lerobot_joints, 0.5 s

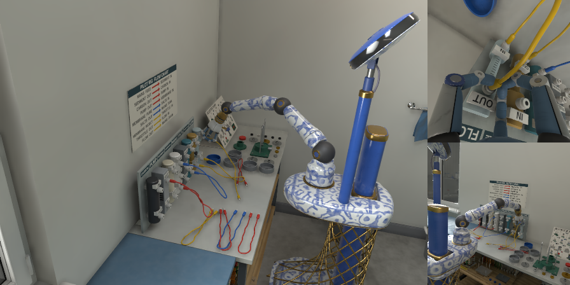R joints 41 58 43 60 -35 44 -97, 743 -216 228, 49 0 -87, -5 100 -3, 7, tips 0 -15 133, 8 8 131, -3 9 131. Torso joints 593. Base. Camera 150 1716 1158, 25 -87 -43, -96 -28 2
{"j1.pos": 41.1, "j2.pos": 58.2, "j3.pos": 43.3, "j4.pos": 60.4, "j5.pos": -35.2, "j6.pos": 44.4, "j7.pos": -97.4, "grip.pos": 5, "thumb_x.pos": 0.0, "thumb_y.pos": -15.1, "thumb_z.pos": 133.1, "index_x.pos": 8.2, "index_y.pos": 7.5, "index_z.pos": 131.0, "middle_x.pos": -2.8, "middle_y.pos": 8.5, "middle_z.pos": 131.3, "t1.pos": 593.4, "forward.pos": 0.0, "left.pos": 0.0, "turn_left.pos": 0.0}

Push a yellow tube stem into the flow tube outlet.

{"j1.pos": 46.2, "j2.pos": 51.3, "j3.pos": 44.9, "j4.pos": 70.7, "j5.pos": -33.8, "j6.pos": 41.9, "j7.pos": -96.5, "grip.pos": 28, "thumb_x.pos": 0.0, "thumb_y.pos": -28.7, "thumb_z.pos": 133.0, "index_x.pos": 23.7, "index_y.pos": 13.3, "index_z.pos": 132.5, "middle_x.pos": -22.5, "middle_y.pos": 14.5, "middle_z.pos": 132.7, "t1.pos": 593.6, "forward.pos": 0.3, "left.pos": 0.2, "turn_left.pos": 0.1}
